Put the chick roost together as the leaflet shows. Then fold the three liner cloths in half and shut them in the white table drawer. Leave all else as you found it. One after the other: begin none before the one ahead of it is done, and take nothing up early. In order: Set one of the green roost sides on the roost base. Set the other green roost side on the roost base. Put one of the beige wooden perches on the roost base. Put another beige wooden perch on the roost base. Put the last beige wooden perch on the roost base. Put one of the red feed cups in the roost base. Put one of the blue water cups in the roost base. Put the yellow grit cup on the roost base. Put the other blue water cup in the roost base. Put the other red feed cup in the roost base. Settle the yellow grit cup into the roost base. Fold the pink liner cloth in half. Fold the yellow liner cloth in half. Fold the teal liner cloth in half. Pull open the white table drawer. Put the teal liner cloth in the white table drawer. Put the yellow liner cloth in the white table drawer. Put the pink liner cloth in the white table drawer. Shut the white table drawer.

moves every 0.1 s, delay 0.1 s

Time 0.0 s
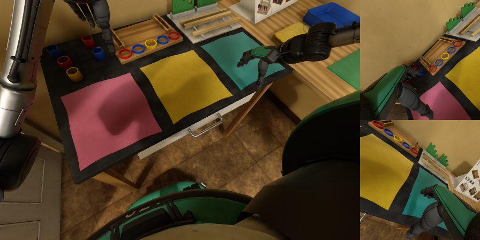C561 R570603352500600500462500592096t515488623i521606624m504606625r487607622l472604602e612495279 L460564342500600500538500408096t515512623i521394624m504394625r487393622l472396602e431569264 E478554

hold
E494490
E479465
E460433
E446410
E445408
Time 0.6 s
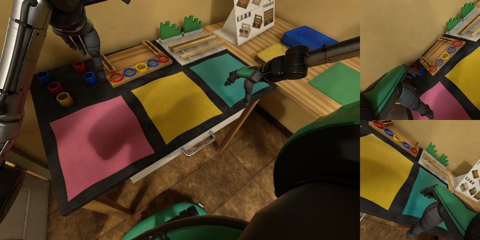C552 R559606355500600500453500588096t515488623i521606624m504606625r487607622l472604602e607498286 L450568335500600500547500412096t515512623i521394624m504394625r487393622l472396602e428572255 E472545

E458430
hold
hold
hold
hold
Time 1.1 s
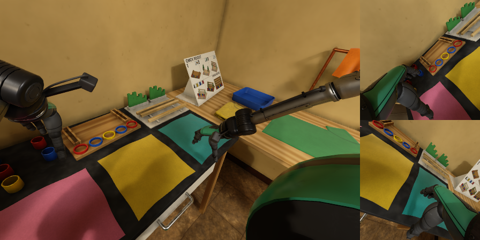C534 R537613360500600500439500579096t515488623i521606624m504606625r487607622l472604602e596505301 L433574321500600500561500421096t515512623i521394624m504394625r487393622l472396602e425579239 E462528

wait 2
R501499500
R506494503500503501500t500506501i500494501m500494500r500494500l500496502
R513488507499506503500t500511501i500489501m500488500r500488500l500491504
R521480512498510505500t500512501i500488501m500488500r500488500
R527475515497512506500t500512500i500488500m500488500r500488500
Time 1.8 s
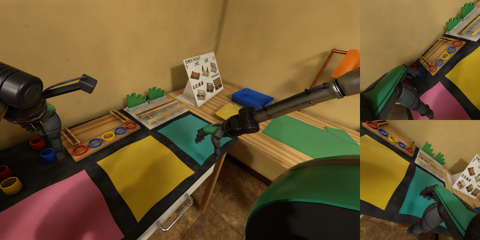C534 R540609362497600499443499582086t515496624i521596626m504597625r488598622l472598605e595502299 L433575321500600500561500421096t515512623i521394624m504394625r487393622l472396602e425579239 E462528

R529472517497514507500t500512500i500489500m500488500r500488500l501495503
R529472517498514507500t500512500i500489500m500488500r500488500l501490503
R529473517498514507500t500512500i500489500m500488500r500488500l501485503e472477495
R530472517497514507500t500511500i500489500m500488500r500488500l500485501e478483495
R530472517497514507500t500510500i500489500m500489500r500490500l500488500e484488495
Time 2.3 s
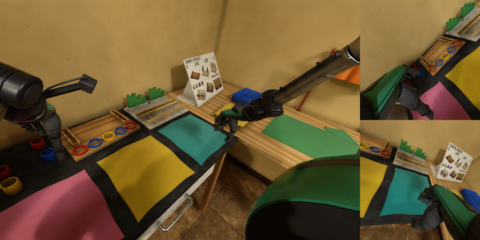C534 R554595371484599497465497594049t515515624i521579626m504579625r488579622l473583610e581487296 L433575321500600500561500421096t515512623i521394624m504394625r487393622l472396602e425579239 E462528

R531472517497514506500t500507500i500494500m500495500r500495500l500497500e492492494
R531472516497514506500t500502500i500497500m500497500r500497500l500496500e499495494
R530473516497514507500t500499500i500498500e504497493
R524478513498512506500t500504499i500496499m500497499e505499495
R517485509499508504500t500502500i500499500m500499500e503500497
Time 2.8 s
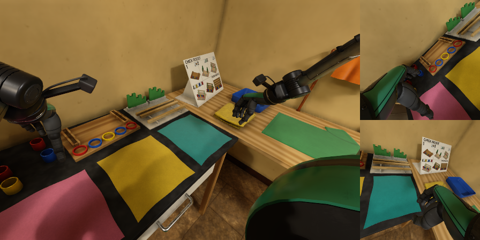C534 R569581379472596497489500599034t515521624i521570626m504570625r488571622l473573609e577483293 L433575321500600500561500421096t515512623i521394624m504394625r487393622l472396602e425579239 E462528

R509491505499504502500i500501500e502500498
Re501500499
hold
hold
B500499501
B500494509
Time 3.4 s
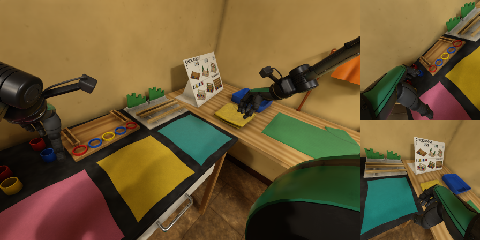C534 R572578381469595498495501600031t515524624i521570625m504570625r488570622l473573609e578483292 L433575321500600500561500421096t515512623i521394624m504394625r487393622l472396602e425579239 E462528

B501484524
B501472542
R503503503500500500500 B502462556
R503503503 B503455565
B504452570
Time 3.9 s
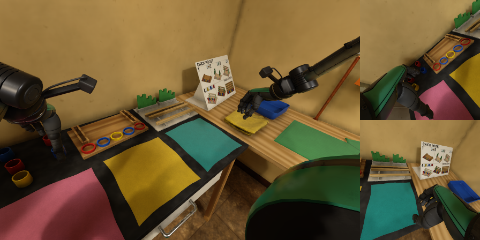C534 R572578381469595498495500600031t515524624i521570625m504570625r488570622l473573609e579483293 L433575321500600500561500421096t515512623i521394624m504394625r487393622l472396602e425579239 E462528

B504453570
B503457564
B502465553
B501475538
B501486520
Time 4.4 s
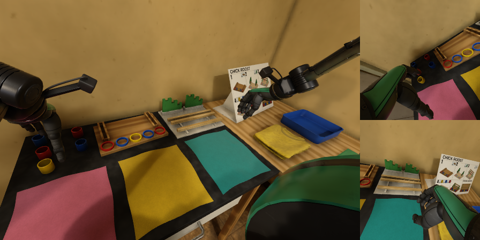C534 R572578381469595498495500600031t515524624i521570625m504570625r488570622l473573609e578483292 L433575321500600500561500421096t515512623i521394624m504394625r487393622l472396602e424579238 E462528

hold
B500499502
B500498503
B500497505
B500496506
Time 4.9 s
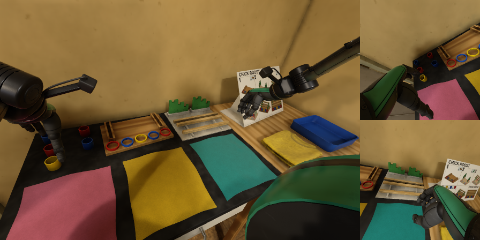C534 R572578381469595498495500600031t515524624i521570625m504570625r488570622l473573609e579483293 L433575321500600500561500421096t515512623i521394624m504394625r487393622l472396602e425579239 E462528

B500495507
B500494509
B500493510
B500492512
B500491513
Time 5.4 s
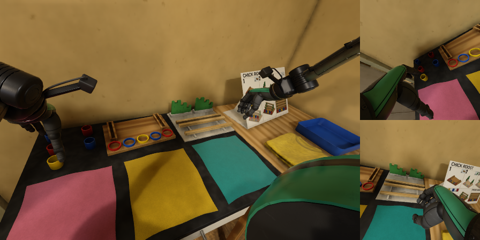C534 R572578381469595498495500600031t515524624i521570625m504570625r488570622l473573609e579483292 L433575321500600500561500421096t515512623i521394624m504394625r487393622l472396602e425579239 E462528

B500491514
B500490514
B501489515
B501489516
B500489517
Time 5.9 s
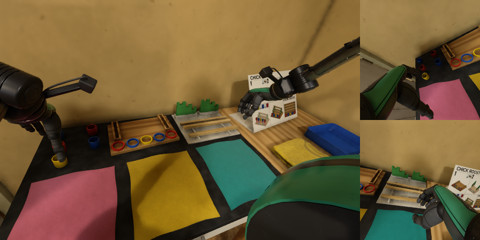C534 R572578381469595498495500600031t515524624i521570625m504570625r488570622l473573609e579483292 L433575321500600500561500421096t515512623i521394624m504394625r487393622l472396602e425579239 E462528

B500489517
B500488517
B500489517
B500489517
B501489516
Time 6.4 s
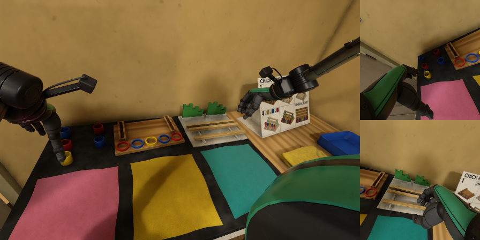C534 R572578381469595498495500600031t515524624i521570625m504570625r488570622l473573609e579483292 L433575321500600500561500421096t515512623i521394624m504394625r487393622l472396602e425579239 E462528

B501489515
B500490514
B500491514
B500492513
L500499499 B500492512
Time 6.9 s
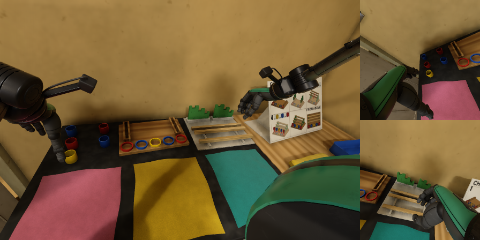C534 R572578381469595498495500600031t515524624i521570625m504570625r488570622l473573609e578483292 L433575321500600500561500421096t515512623i521394624m504394625r487393622l472396602e425579239 E462528

B500493510
B500494509
B500495507
B500495506
B501497505
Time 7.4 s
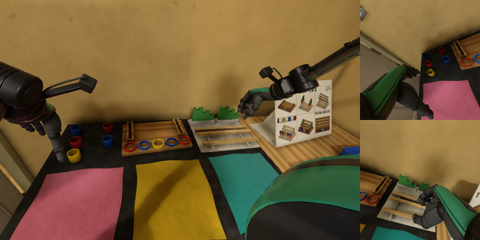C534 R572578381469595498495500600031t515524624i521570625m504570625r488570622l473573609e579483292 L433575321500600500561500421096t515512623i521394624m504394625r487393622l472396602e425579239 E462528

B500498503
hold
hold
B500500501
hold
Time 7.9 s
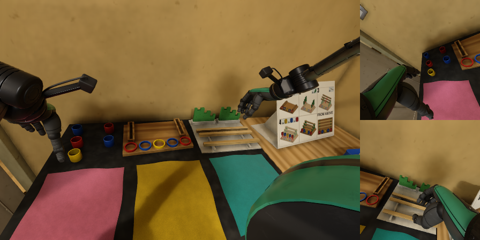C534 R572578381469595498495500600031t515524624i521570625m504570625r488570622l473573609e579483292 L433575321500600500561500421096t515512623i521394624m504394625r487393622l472396602e425579239 E462528

B500498502
B501498503
B500498504
B500498504
B500497504
